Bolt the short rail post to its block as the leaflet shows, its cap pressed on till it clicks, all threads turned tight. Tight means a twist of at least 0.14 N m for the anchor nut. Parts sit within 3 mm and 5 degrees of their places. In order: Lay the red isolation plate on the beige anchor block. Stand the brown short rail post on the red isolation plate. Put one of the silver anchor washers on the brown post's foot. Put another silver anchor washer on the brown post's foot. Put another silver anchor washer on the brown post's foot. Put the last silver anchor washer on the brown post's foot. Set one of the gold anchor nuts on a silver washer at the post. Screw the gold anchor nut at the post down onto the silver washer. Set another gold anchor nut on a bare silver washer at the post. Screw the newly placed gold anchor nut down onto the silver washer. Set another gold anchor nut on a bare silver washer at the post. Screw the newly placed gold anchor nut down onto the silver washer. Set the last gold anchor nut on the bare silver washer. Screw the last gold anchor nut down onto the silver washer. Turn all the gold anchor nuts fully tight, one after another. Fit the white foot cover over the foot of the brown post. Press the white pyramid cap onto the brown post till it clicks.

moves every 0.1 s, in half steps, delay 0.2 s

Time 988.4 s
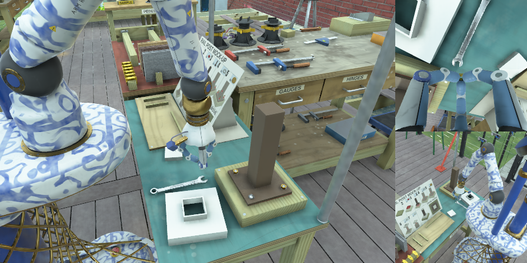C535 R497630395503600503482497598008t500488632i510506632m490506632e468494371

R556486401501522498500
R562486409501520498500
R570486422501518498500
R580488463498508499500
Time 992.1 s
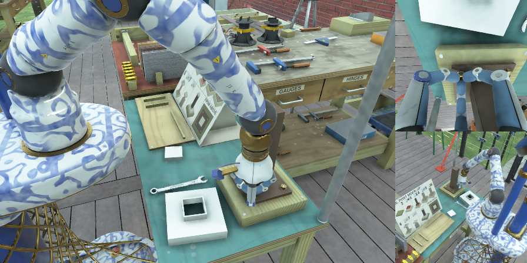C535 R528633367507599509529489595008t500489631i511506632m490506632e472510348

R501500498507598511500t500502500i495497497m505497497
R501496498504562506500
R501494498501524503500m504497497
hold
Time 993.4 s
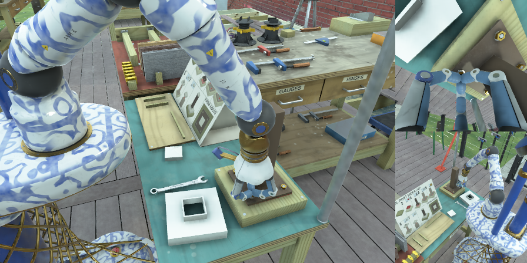C535 R528631367509599511585486551000t500491632i507504631m493504631e472506354

Rt500500498i499500498m500500499
Rt500497498i503502498m497502499
Rt500493499i506503499m494504500
R500500500t500493500i507504500m493504500
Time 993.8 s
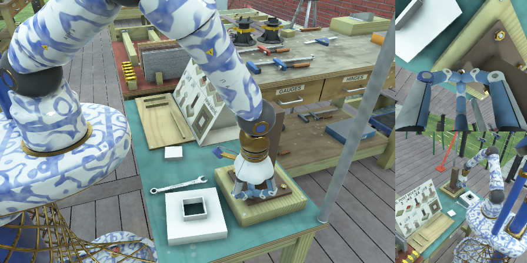C535 R528631367509599511585486551001t500491633i507504633m493504632e472506354

hold
hold
hold
hold
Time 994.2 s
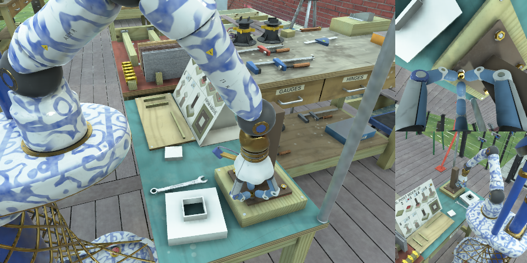C535 R528631367509599511585486551016t500484633i514508633m486508632e472506354

R500504500501496504500
R499512502503490509500
R501512503502466507500
R500506500501428498500
R499500502499402489500
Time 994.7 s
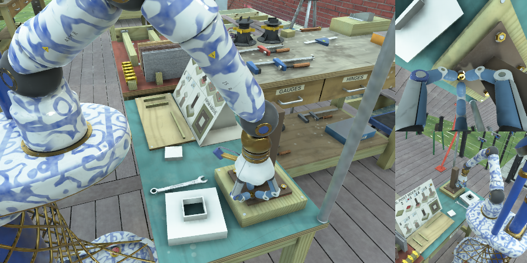C535 R528632367506599512584489553017t500484633i515508633m486508632e473508352

R500498500497394484500
R500500500496416488500
R501500503497456495500
hold
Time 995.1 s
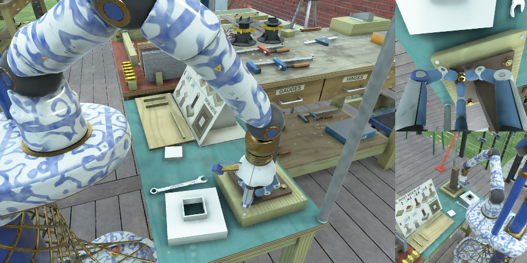C535 R528633367503599513536487592017t500484633i515508633m486508632e472512346

R500500500
hold
hold
R506504513499500485500
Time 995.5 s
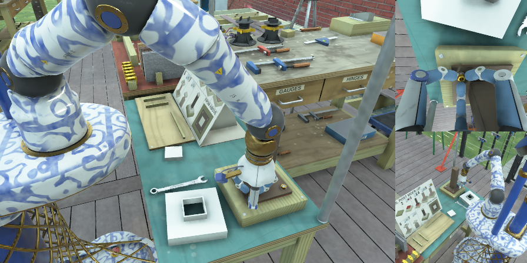C535 R528633367502599513517487598017t500484633i515508633m486508632e472513344

R507508523498502474500
R494506519499504485500
R479504508497506503500t500502499
R475504494497504509500t500504498
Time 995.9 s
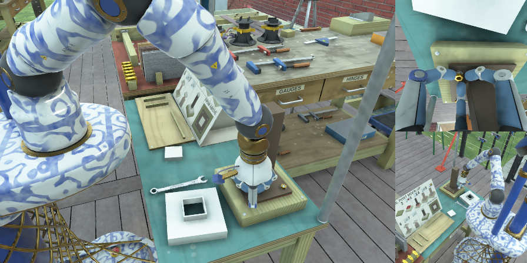C535 R529634369513598511516486598019t500480634i515508633m486508632e472510347

R482502484496500507500t500504498
R498500474t500502499
R511500472497498501500t500500501
R521500480501498498500t500499501m501495499
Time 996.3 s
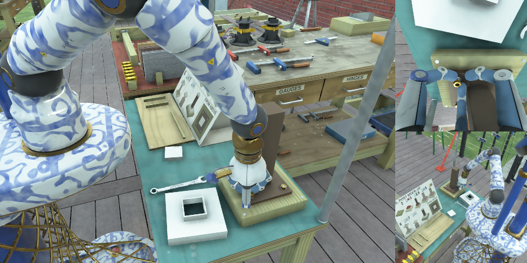C535 R526634368509599509518489598019t500484632i515508633m485512633e471509348

R526500492504498495500m503494498
R522498509507496492500m502496499
R518498521508498488500m500499500
R508498528i494501499
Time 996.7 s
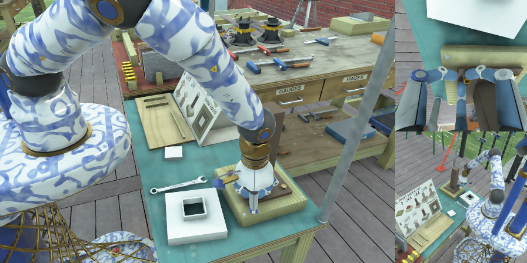C535 R529635365511599510516488598019t500484633i518507633m486509633e471511345

R493500527499502497500
R478502516496506507500i495500499
R470502507496508511500i499500499
R470502494496504511500t500503499
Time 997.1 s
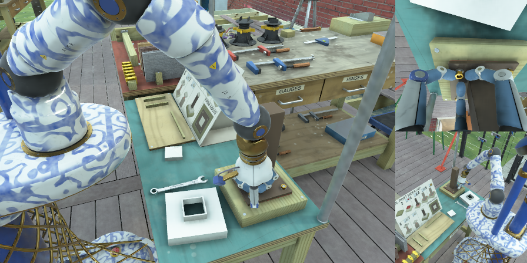C535 R530634370515598512515486598018t500481633i514508633m486508633e471510347

R480502483496500507500t500504499i501500500
R498502474497498503500t500502499
R509502472497498501500
R520500479501498498500t500499500m502495498
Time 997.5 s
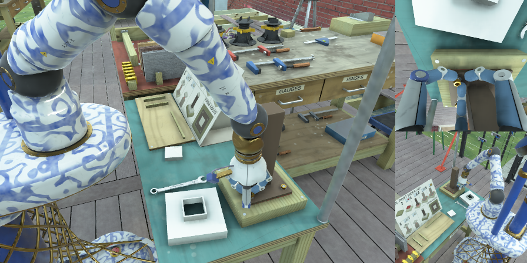C535 R526634368509599509518489598018t500484633i514508632m484512634e471509348

R526498492504498495500m503494497
R524498510507496492500m502497498
R520498523508498488500m500499500
R508500528i495501499
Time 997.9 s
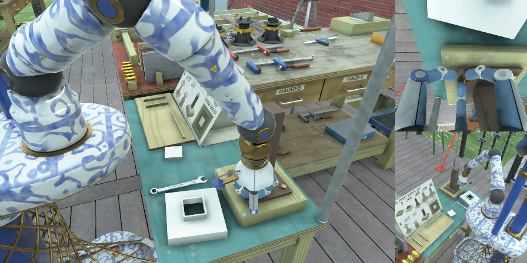C535 R529634365511599510516488598019t500484632i518507633m486508632e471511346

R494500525499502497500
R478500516496506505500i495501499m500501500
R468500506496508511500i498501500
R470502494496504511500t500504499i500501500
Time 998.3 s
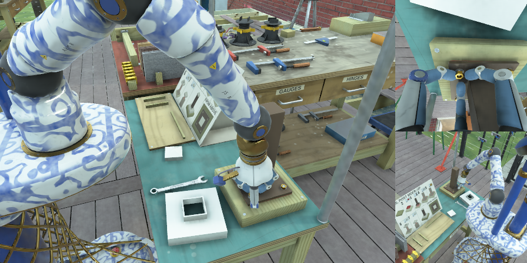C535 R530634370515598511516486598019t500481633i514508633m486508632e472509348

R483502482493500508500
R498502474494498504500
R509502473497498501500m500497500
R520500479503498499500t500499500m501495499
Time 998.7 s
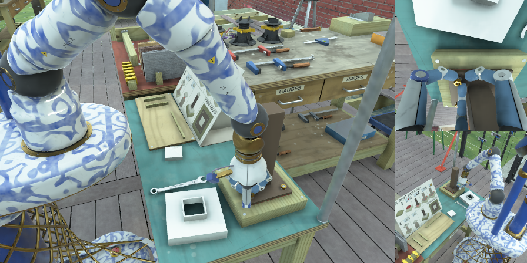C535 R526634368509599508518490598018t500484633i514508633m485512633e472508349

R527500490504498495500
R524498510508496490500m502496498
R520498523509496486500m500499499
R508498528505500491500i495501499m499500500
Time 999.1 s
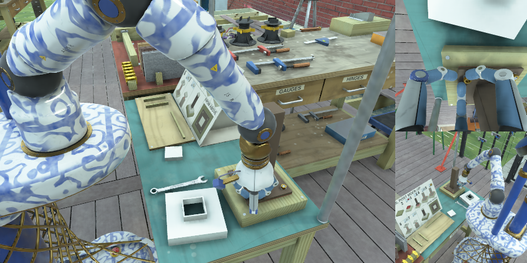C535 R529635365511599510516489598019t500483633i518507633m486509633e472511346

R494500525499504497500i493501498m500501500
R479502518496506505500i494500498
R470500507496506511500i498501500
R470502494496504511500t500504499i500500501
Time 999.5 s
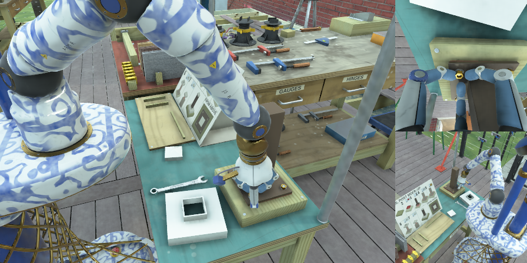C535 R530634370516598512516486598019t500481633i515508632m486508632e472510347

R481502481495500509500
R497502472496498505500i501500500
R511502472497498501500m500497500
R521502482501498498500t500499500m501495500
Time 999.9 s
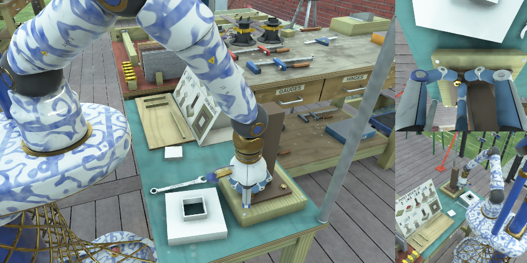C535 R526634368509599509518490598018t500484632i514508633m485512633e472508349

R526500492504496495500m503494499
R524498510508496490500m502497499
R520498523508498488500
R507498530505500491500i494501499m499500500
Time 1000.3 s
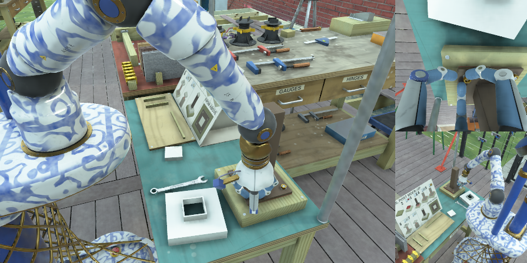C535 R530635365511599510516488598019t500483632i519507634m486509633e472511346

R493500527499502496500i493501498
R478502516496506505500i495501499
R471500505496508511500i499501500
R470502494496504513500t500504499
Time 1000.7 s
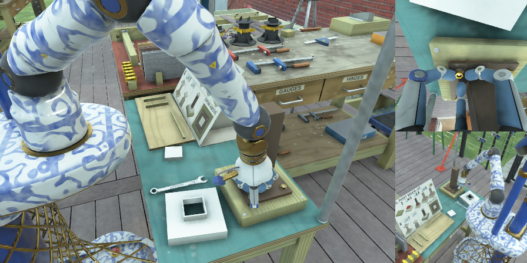C535 R530634370515598511516486598019t500480633i514508632m486508633e472509348

R480502483495500509500i501500500
R498502474497498503500
R509500472
R521500480501498498500t500499500m501495499
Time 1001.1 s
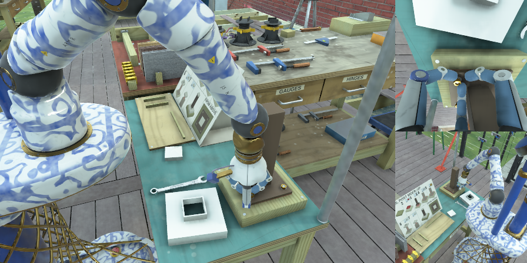C535 R526634368509599509518490598019t500484632i514509633m485512634e472508349

R526500492504496495500m503494498e501518479
R524498510508496490500m502496498e498514480
R520498523508498488500m500499499e497506489
R507500530i494501499e502496507
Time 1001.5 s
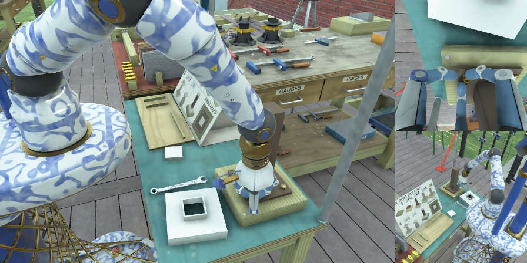C535 R530634365511599510516488598019t500483632i518508633m486509633e472511346

R495500528499502497500
R478500516496506505500i495500499m500501501
R469502504496508511500i499500500
R470502494496504511500t500504499
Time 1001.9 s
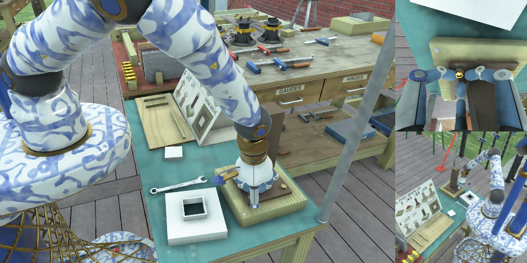C535 R530634370514598511516486598019t500480633i514508633m486508632e472509348

R482502484496500507500
R498500474495498503500
R509500472497498501500m500498499
R521502480501498498500t500499500m501495498
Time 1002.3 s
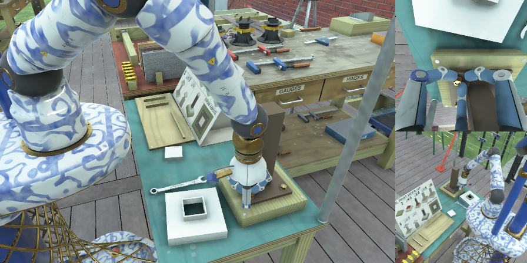C535 R526634368509599509518489598018t500484632i514508633m485512634e472509348

R526502492504498495500m502494498
R524498510507496492500m501496499
R520496521510498489500i498501499m500499500
R515498518508498490500i496502498
